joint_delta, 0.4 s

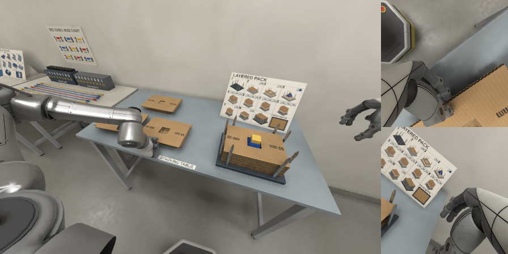R joints 57 102 -51 128 70 -58 59, 580 -433 264, 8 1 -100, 99 -8 8, 56, tips 13 15 134, 26 87 135, 7 87 135, -11 43 71. L joints 69 83 -85 128 -125 57 70, 527 308 50, 90 -6 -43, 43 -3 90, 3, tips 16 -37 134, 25 -56 135, 7 -56 134, -11 -45 62. Torso joints 698. Base. Head 14 41. Camera 135 21 554, 73 19 -66, 25 -97 0

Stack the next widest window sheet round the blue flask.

R500500500500500501500501t500500500i500500500m500499500r500500500 L491538554579383521592497t501478492i497509496m499508497r500498498 E499500
